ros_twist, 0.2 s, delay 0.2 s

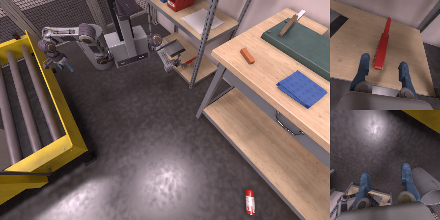R 101 -465 719, 0 0 -100, -65 -76 0, 69. L -44 560 221, -19 84 -52, 97 22 0, 65. Base. Camera 1000 -120 1436, -41 17 -90, 41 91 -1

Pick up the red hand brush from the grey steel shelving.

right_twist: {linear: {x: 0.000, y: 0.000, z: 0.000}, angular: {x: 0.00, y: 0.00, z: 0.00}}
right_gripper: {position: 0.069}
left_twist: {linear: {x: 0.000, y: 0.000, z: 0.000}, angular: {x: 0.00, y: 0.00, z: 0.00}}
left_gripper: {position: 0.065}
cmd_vel: {linear: {x: -0.002, y: 0.011}, angular: {z: 0.00}}
